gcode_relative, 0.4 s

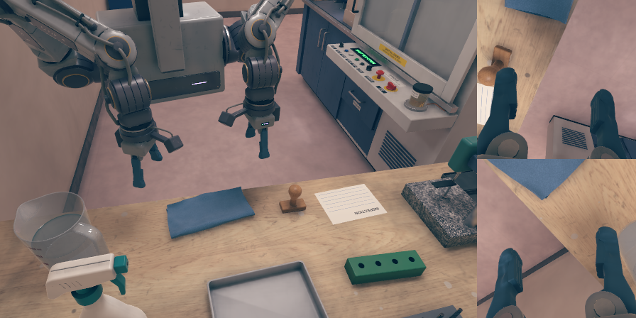R 317 -111 151, 0 0 -100, 83 -55 0, 72. L 315 144 151, 0 0 -100, -100 3 0, 72. Base. Camera 856 -113 602, -71 28 -64, 36 93 1

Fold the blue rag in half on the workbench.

M2
